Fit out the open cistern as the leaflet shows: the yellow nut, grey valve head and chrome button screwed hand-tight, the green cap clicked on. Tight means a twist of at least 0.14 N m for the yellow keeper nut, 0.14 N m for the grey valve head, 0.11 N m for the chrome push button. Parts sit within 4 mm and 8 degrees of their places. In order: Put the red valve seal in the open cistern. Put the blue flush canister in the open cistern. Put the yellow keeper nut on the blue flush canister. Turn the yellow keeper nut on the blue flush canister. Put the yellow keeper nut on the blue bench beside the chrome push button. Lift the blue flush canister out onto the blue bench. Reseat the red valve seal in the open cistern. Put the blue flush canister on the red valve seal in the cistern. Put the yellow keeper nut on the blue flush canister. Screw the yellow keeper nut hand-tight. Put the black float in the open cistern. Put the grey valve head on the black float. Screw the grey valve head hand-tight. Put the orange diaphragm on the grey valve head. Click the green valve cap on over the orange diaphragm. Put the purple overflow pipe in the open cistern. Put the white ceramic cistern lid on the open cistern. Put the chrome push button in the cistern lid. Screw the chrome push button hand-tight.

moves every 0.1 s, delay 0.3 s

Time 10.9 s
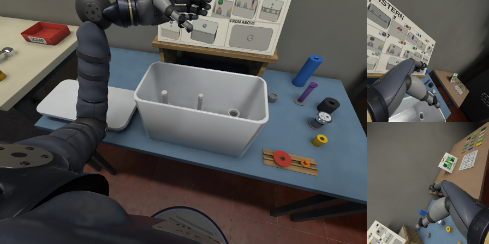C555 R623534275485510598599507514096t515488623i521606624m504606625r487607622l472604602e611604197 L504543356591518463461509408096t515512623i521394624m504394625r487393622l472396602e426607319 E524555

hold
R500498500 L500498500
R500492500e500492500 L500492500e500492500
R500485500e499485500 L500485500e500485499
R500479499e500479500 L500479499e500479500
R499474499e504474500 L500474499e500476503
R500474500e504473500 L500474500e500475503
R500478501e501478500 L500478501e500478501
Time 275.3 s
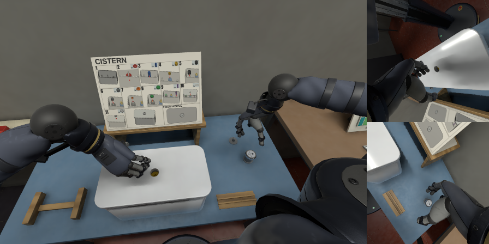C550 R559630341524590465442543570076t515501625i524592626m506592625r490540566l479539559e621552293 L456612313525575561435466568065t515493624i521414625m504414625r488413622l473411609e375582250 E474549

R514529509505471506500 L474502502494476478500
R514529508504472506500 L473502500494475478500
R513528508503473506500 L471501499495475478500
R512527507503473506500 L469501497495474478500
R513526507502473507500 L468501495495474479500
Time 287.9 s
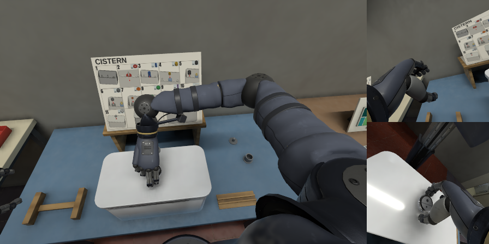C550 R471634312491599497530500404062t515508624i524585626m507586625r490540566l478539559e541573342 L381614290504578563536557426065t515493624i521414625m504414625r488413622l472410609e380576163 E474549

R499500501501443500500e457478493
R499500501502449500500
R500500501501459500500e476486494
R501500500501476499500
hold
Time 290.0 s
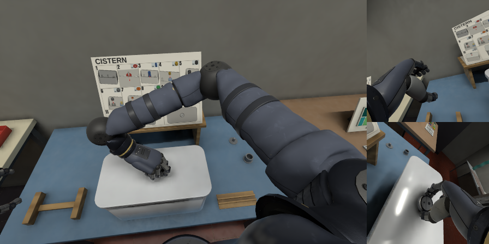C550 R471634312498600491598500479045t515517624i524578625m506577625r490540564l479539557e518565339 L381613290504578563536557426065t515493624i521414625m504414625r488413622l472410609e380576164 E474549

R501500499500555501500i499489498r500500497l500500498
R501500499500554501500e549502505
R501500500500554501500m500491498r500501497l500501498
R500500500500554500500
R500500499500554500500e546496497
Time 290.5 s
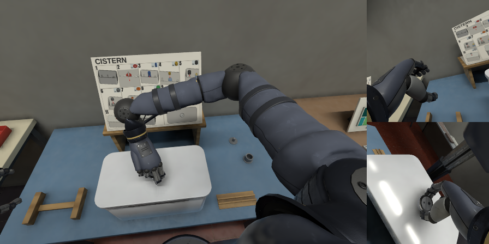C550 R471634312492600497537500407045t514517624i524577625m506576625r490540559l479540554e540568343 L381613290504578563536557426065t515493624i521414625m504414625r488413622l472410609e380576164 E474549

R500500499500553501500t503521496r500501499l500501499
R500501500500548501500
R500501500500542501500
R500501499501538500500r500501499
R500501499500536500500
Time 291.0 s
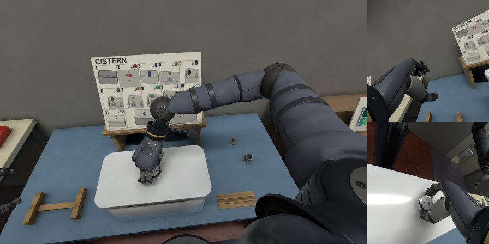C550 R471634312493600505443501418045t514517624i524577625m507577625r490541557l478541552e562566341 L381613290504578563536557426065t515493624i521414625m504414625r488413622l472410609e380576164 E474549

R500501499500535500500
R500501499500536500500
R500501499501539500500
R500501500501543500500
R499501500500548500500
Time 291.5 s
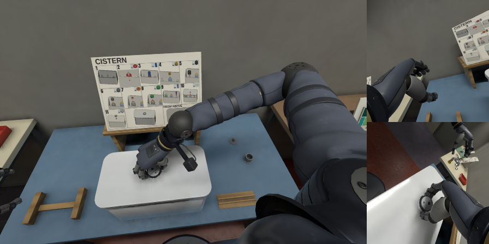C550 R471634311498600508404500473045t514517624i524577625m507577625r490542556l478541551e569568339 L381613290504578563536557426065t515493624i521414625m504414625r488413622l472410609e380576163 E474549

R499501500500553500500
R499500500501550499500
R499500500501544499500e456529494
R499500500501530499500
R500500500501513499500
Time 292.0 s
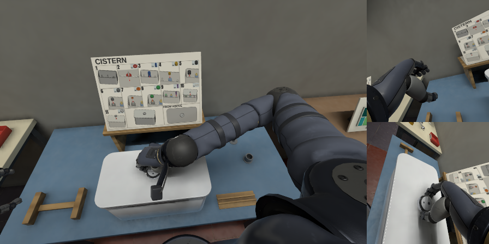C550 R471634312504600507417500555045t514517624i524577625m507577625r490542556l478541551e557588336 L381613290504578563536557426065t515493624i521414625m504414625r488413622l472410609e380576164 E474549

R500500500t505521496
hold
Ri498490499m499491498
Rt501510499i499495500m500496499
R499500500500498500500t499500500i501500500m500501500
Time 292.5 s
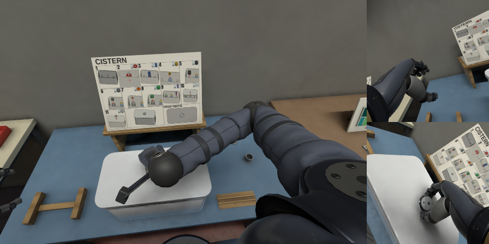C550 R471634312507600505440500580045t515517624i524577625m507576625r490542556l478541551e549592334 L381614290504578563536557426065t515493624i521414625m504414625r488413622l472410609e380576164 E474549

R500501500500494500500t499498500i501501500m501502500
R500501500500489500500t500498500i500503500m500503500
R500500500500475500500t500497500i500504500m500504500
R501501500500459499500t500493500i500508500m500507500r500499502l500499501
R502501500500449500500t500494500i500508500r500499504l501497503e542464506
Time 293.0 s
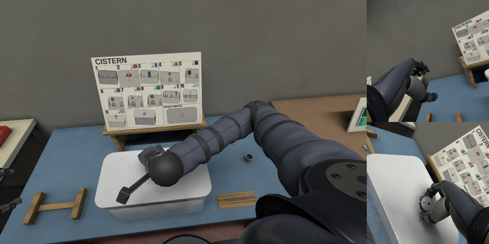C550 R471634312507600506436500576049t515514624i525578625m507578625r490542556l478541551e552591335 L381614290504578563536557426065t515493624i521414625m504414625r488413622l472410609e380576164 E474549

R503501499499447500500t500497500i500507500l501498505
R502501500499451500500r500499506
R500501500499457500500i500501500e507463507
R500501500499462500500r500499505l500500502
R501501501499464500500i500498500r500500502
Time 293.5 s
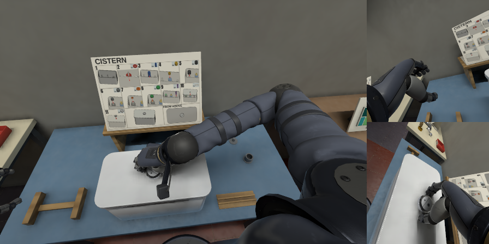C550 R471634311501600510400501507064t515508625i524589625m507585625r490541560l479539555e568574338 L381613290504578563536557426065t515493624i521414625m504414625r488413622l472410609e380576164 E474549

R501500501499465500500r500500502l500500502
R501500501499466500500i501497500
R500500501500464500500l500500502e482496505
R500500500500459500500i500497500
R500500500500454500500
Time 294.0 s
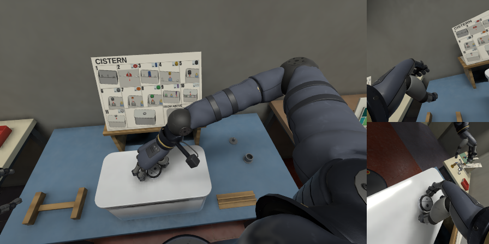C550 R471634312495600508418500442064t514508625i523588625m507585625r490540566l478539558e564561341 L381613290504578563536557426065t515493624i521414625m504414625r488413622l472410609e380576164 E474549

R500500500499449500500e461508504
R500500500500446500500
R499500500500445500500
R499501500500445499500e450499498
R499500501501445499500
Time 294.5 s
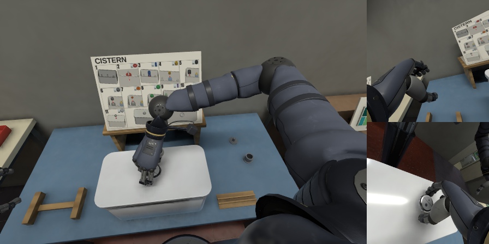C550 R471634312491600501487500401062t514508625i524585625m507585625r490540566l478539560e547564343 L381613290504578563536557426065t515493624i521414625m504414625r488413622l472410609e380576164 E474549

R499500501501445500500
R500500501501446500500e457494491
R500500501502447500500
R500500501502452500500e471490492
R500501500501461499500
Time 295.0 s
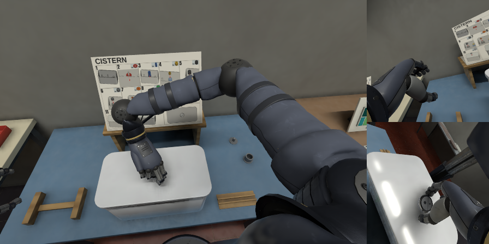C550 R471634311494599492577500437062t514508625i524585625m507585625r490540566l478539560e523563341 L381613290504578563536557426065t515493624i521414625m504414625r488413622l472410609e380576164 E474549

R500500501501477499500
hold
hold
hold
R500500499
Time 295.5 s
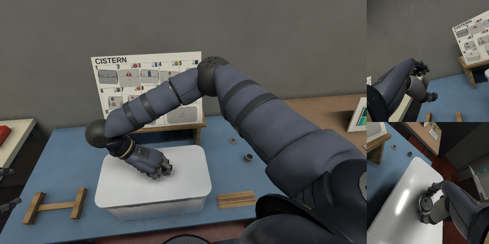C550 R471634312500600491600500498062t514508625i524585625m507585625r490540566l478539560e514560338 L381613290504578563536557426065t515493624i521414625m504414625r488413622l472410609e380576164 E474549

hold
Rt501508500i500491500m500492500
R500500500500502501500t501511500i500488500m500488500
R500500500500504501500t500511500i500490500m500489500
R501500500500504500500t500499500i500501500m500495500
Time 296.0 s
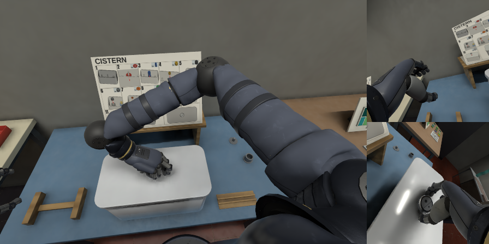C550 R471634312500600491600500498061t515508625i524584625m507585625r490540566l478539560e514560338 L381613290504578563536557426065t515493624i521414625m504414625r488413622l472410609e380576164 E474549

R500500500500505500500t501505499i499497499m499498499r500500499l501500499
R499500500500508500500t502514498i499493499m499495498r500500497l501500497
R500500500500521500500t502521496i499490498m499492497e509502503
R501500500500538500500r500500497l501500497
R501500500500550500500t501520496i499488498m500489497r500500497l501500497e529508508
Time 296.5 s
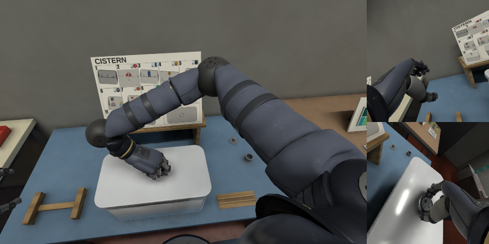C550 R471634312499600491600500490047t515515624i524577625m506576625r490540566l479539559e515561338 L381613290504578563536557426065t515493624i521414625m504414625r488413622l472410609e380576164 E474549

R501500500500554500500
R501500500500555501500r500500497l500500498e542506508
R501500500500554501500l500500498
R501500500500554501500r499500497l500501498e548502504
R500501500500555501500
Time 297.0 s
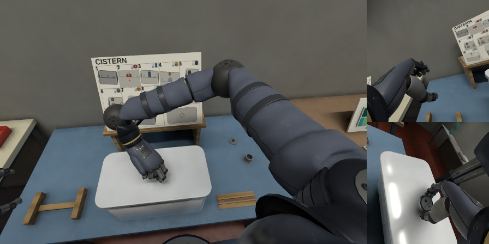C550 R471635312494600495563500422045t514517624i524576625m506576625r491540561l480539555e531565342 L381614290504578563536557426065t515493624i521414625m504414625r488413622l472410609e380576163 E474549

R500501500500555501500e549495499
R500501500500554501500t503520497r500501499l500501499
R500501500501549501500e536485497
R500501500501541501500e522479498
R500501501501535500500t503520496m500490498r500501499l500501499
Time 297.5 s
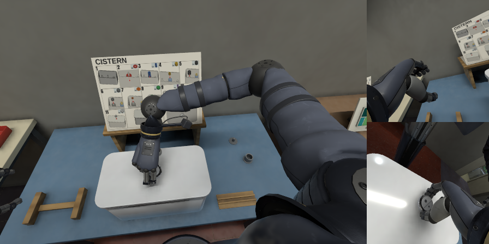C550 R471634312492600503468500405045t514517624i524576625m506576625r490540558l479540552e555564343 L381614290504578563536557426065t515493624i521414625m504414625r488413622l472410609e380576164 E474549

R501501500500532500500e512494497
R501501500500531500500e513508496
R501501500501532500500t502521496r500501499
R501501500501532500500
R500502499501536500500
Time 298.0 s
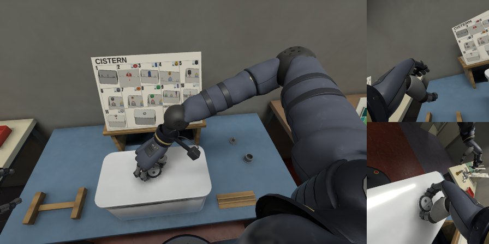C550 R471634312496600507414500449045t515516624i524576625m506576625r490541557l478542551e565559342 L381614290504578563536557426065t515493624i521414625m504414625r488413622l472410609e380576164 E474549

R500502500501543499500
R500501500501549499500
R500501501501552500500e469537497
R499501500501551500500
R500501500501545499500
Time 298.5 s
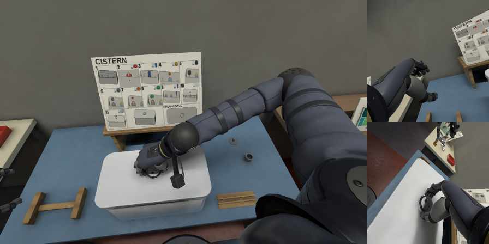C550 R471634312502600508401500516045t514517624i524576625m506576625r490542556l478542551e565575339 L381613290504578563536557426065t515493624i521414625m504414625r488413622l472410609e380576164 E474549

R500501500501533499500
R500501500501517499500
hold
Rt505521496r499501500
hold
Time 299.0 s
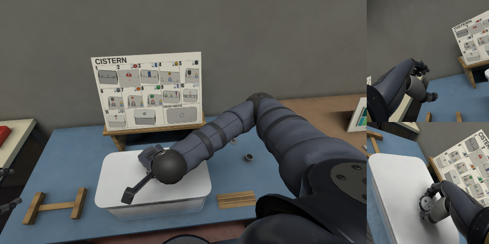C550 R471634312506600505439499580045t514516624i524576625m506576625r490542556l478542551e549588336 L381613290504578563536557426065t515493624i521414625m504414625r488413622l472410609e380576164 E474549

R500501500500499499500t502512499i499494500m500494499
R500501500500498499500t499501500i500499500m500499500r501499500
R500501500500495499500t499499500i500501500m500501500
R500501499500489499500t499498500i500503500m500503500e509491504
R501501499500478500500t499497500i500504500m500504500
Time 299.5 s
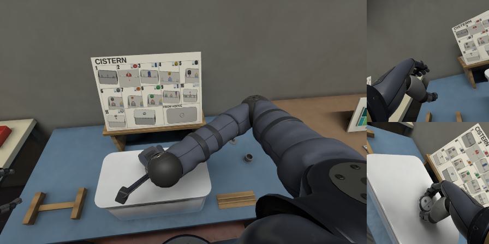C550 R471634312507600506440500580045t515515625i524576625m506576625r490543556l478542551e549588337 L381613290504578563536557426065t515493624i521414625m504414625r488413622l472410609e380576164 E474549

R501501499499461500500t500494500i500508500m500507500r500500502l500499501
R502501500499449499500i500509500m500507500r499500504l500499503e542465504
R502502500500446499500i501508500r499499503l501498504
R501502500499450500500i501505500r500499506l501499505e522461504
R500502499499457500500l500499503
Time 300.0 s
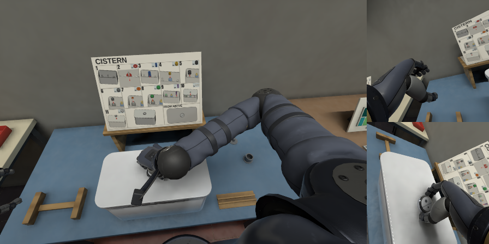C550 R471634312505600508412500547058t514510625i523583625m506582626r491542557l478541551e562578339 L381613290504578563536557426065t515493624i521414625m504414625r488413622l472410609e380576164 E474549

R500501500499464500500r500499504e495460507
R501501500499467500500t500501500i501499501r500500502l500500502
R501501501500469500500i501498501r500500502
R501501501500471499500i501496501e488488504
R500501501500471499500l500500502e492512501
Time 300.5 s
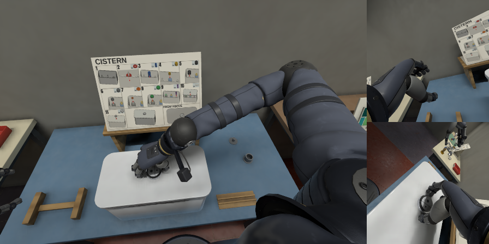C550 R471634312497600509405500469065t515508625i524590625m506586625r490540564l478539557e565557341 L381614290504578563536557426065t515493624i521414625m504414625r488413622l472410609e380576164 E474549

R501502500499469499500i500496500e494526500
R502502500500461499500i500496500e487531500
R501502500500451499500l501500500
R500502500500444499500i500497500
R500502500500442499500e450506503
